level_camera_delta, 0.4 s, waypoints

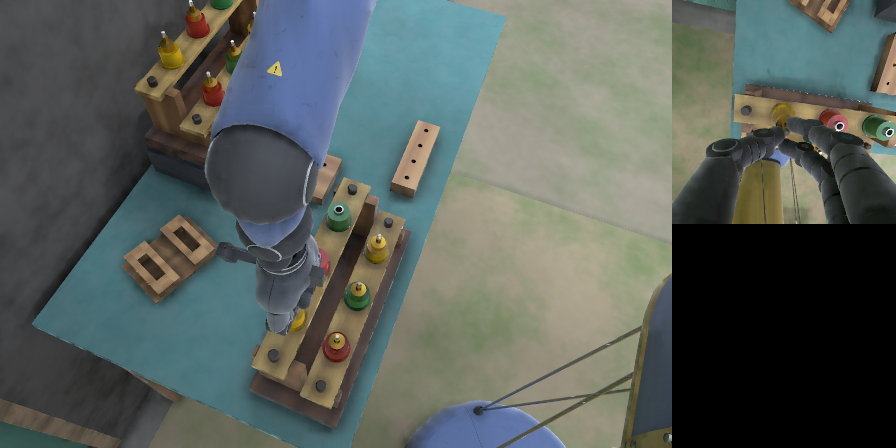R -51 686 268, 1 100 7, 30 -7 95, 0, tips 0 -10 177, 15 13 179, -15 4 175. Base. Camera 944, 2 86 50, 100 -2 0

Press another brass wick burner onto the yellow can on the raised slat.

R500523500t500514493i500486494m500497499 B500500500
